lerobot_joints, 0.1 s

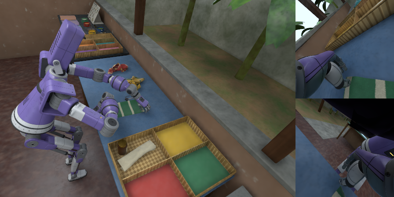R joints 90 42 -85 123 103 -102 -112, 250 -132 28, -11 6 -99, -96 -25 9, 29, tips 15 25 124, 21 69 125, 4 69 125, -13 69 121. L joints 101 -6 -82 45 63 -39 -8, 655 -161 27, 22 3 -97, -52 85 -9, 29, tips 15 -25 124, 21 -69 125, 4 -69 125, -12 -70 122. Torso joints 375. Base. Camera 139 -996 1025, 41 63 -66, 88 -45 11
{"right_j1.pos": 89.5, "right_j2.pos": 42.5, "right_j3.pos": -84.6, "right_j4.pos": 123.1, "right_j5.pos": 103.4, "right_j6.pos": -102.1, "right_j7.pos": -112.3, "right_grip.pos": 30, "right_thumb_x.pos": 14.7, "right_thumb_y.pos": 24.8, "right_thumb_z.pos": 124.3, "right_index_x.pos": 21.5, "right_index_y.pos": 68.9, "right_index_z.pos": 125.4, "right_middle_x.pos": 4.1, "right_middle_y.pos": 69.2, "right_middle_z.pos": 125.1, "right_ring_x.pos": -12.7, "right_ring_y.pos": 69.5, "right_ring_z.pos": 121.4, "left_j1.pos": 100.6, "left_j2.pos": -5.9, "left_j3.pos": -82.1, "left_j4.pos": 44.7, "left_j5.pos": 62.6, "left_j6.pos": -39.4, "left_j7.pos": -8.0, "left_grip.pos": 30, "left_thumb_x.pos": 14.7, "left_thumb_y.pos": -24.9, "left_thumb_z.pos": 124.2, "left_index_x.pos": 21.0, "left_index_y.pos": -69.0, "left_index_z.pos": 125.3, "left_middle_x.pos": 3.7, "left_middle_y.pos": -69.3, "left_middle_z.pos": 125.2, "left_ring_x.pos": -12.5, "left_ring_y.pos": -69.8, "left_ring_z.pos": 121.6, "t1.pos": 374.8, "forward.pos": 0.0, "left.pos": 0.0, "turn_left.pos": 0.0}

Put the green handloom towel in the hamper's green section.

{"right_j1.pos": 91.3, "right_j2.pos": 42.8, "right_j3.pos": -84.7, "right_j4.pos": 123.4, "right_j5.pos": 106.1, "right_j6.pos": -102.8, "right_j7.pos": -110.3, "right_grip.pos": 35, "right_thumb_x.pos": 14.7, "right_thumb_y.pos": 21.8, "right_thumb_z.pos": 124.3, "right_index_x.pos": 21.5, "right_index_y.pos": 70.8, "right_index_z.pos": 125.4, "right_middle_x.pos": 4.1, "right_middle_y.pos": 71.2, "right_middle_z.pos": 125.0, "right_ring_x.pos": -12.7, "right_ring_y.pos": 72.5, "right_ring_z.pos": 121.4, "left_j1.pos": 101.2, "left_j2.pos": -3.6, "left_j3.pos": -82.1, "left_j4.pos": 49.5, "left_j5.pos": 59.9, "left_j6.pos": -40.0, "left_j7.pos": -2.3, "left_grip.pos": 35, "left_thumb_x.pos": 14.7, "left_thumb_y.pos": -21.9, "left_thumb_z.pos": 124.2, "left_index_x.pos": 21.0, "left_index_y.pos": -71.0, "left_index_z.pos": 125.3, "left_middle_x.pos": 3.7, "left_middle_y.pos": -71.3, "left_middle_z.pos": 125.2, "left_ring_x.pos": -12.5, "left_ring_y.pos": -71.8, "left_ring_z.pos": 121.6, "t1.pos": 373.8, "forward.pos": 0.0, "left.pos": 0.0, "turn_left.pos": 0.0}
